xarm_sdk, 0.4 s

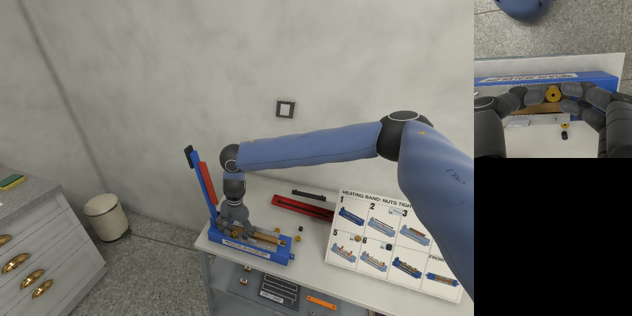R 650 104 84, 0 0 -100, 30 95 0, 23, tips 0 -24 159, 15 21 160, -15 21 160. Camera 146 11 771, 83 14 -54, 16 -99 0
arm.set_servo_cartesian([650.0, 103.7, 84.0, -179.9, -0.2, 162.5])
arm.set_gripper_position(127)
arm.move_thumb(0.0, -24.2, 158.7)
arm.move_index(15.2, 21.0, 159.8)
arm.move_middle(-15.2, 21.2, 160.1)

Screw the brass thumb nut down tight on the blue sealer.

arm.set_servo_cartesian([650.7, 103.8, 84.3, -179.8, 0.1, 208.2])
arm.set_gripper_position(141)
arm.move_thumb(0.0, -24.8, 158.8)
arm.move_index(15.2, 23.4, 159.8)
arm.move_middle(-15.2, 23.1, 160.1)
